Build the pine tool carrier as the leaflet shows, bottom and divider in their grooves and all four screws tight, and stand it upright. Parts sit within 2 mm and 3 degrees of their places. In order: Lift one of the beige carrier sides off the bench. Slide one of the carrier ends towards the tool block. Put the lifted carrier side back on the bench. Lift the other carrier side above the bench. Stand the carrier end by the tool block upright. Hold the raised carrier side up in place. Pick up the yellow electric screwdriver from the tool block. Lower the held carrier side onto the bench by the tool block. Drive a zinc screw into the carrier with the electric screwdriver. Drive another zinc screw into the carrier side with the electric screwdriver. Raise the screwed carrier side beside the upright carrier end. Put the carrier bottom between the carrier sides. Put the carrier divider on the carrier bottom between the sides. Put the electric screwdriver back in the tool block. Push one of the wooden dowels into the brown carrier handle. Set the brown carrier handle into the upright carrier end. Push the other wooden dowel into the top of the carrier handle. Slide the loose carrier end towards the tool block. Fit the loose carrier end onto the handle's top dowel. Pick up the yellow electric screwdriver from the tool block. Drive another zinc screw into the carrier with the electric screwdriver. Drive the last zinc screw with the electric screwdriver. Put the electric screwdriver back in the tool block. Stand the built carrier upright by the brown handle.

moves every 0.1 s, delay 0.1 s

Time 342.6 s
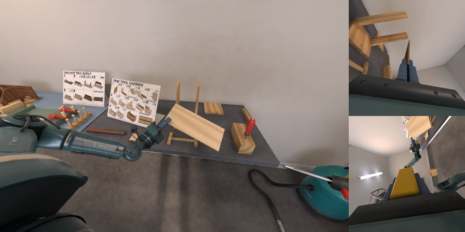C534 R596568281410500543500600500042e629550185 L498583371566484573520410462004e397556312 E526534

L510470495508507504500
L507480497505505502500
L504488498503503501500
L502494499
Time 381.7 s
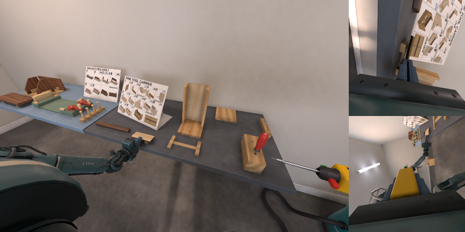C534 R593566286408500538500600500042e631549191 L451635387533519593503402519003e392574298 E523534

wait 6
L500498499
L501495499
L503490500
L506485500
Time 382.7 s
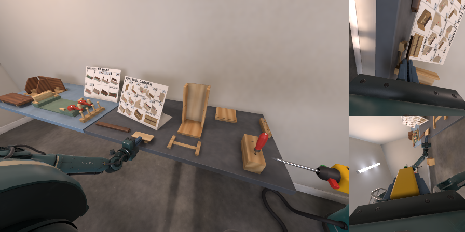C534 R593566286408500538500600500042e631549191 L452633387533519593503402519003e392572298 E523534

L511481500
L517478500501500499500
L524478500502500499500
L530480500503500499500
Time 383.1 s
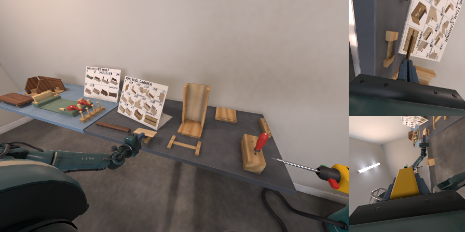C534 R593566286408500538500600500042e631549191 L459625387533518593502402518003e392571299 E523534

L537481501504501499500
L541482502505501498500
L543482501505500498500e520515514
L543483499504500498500
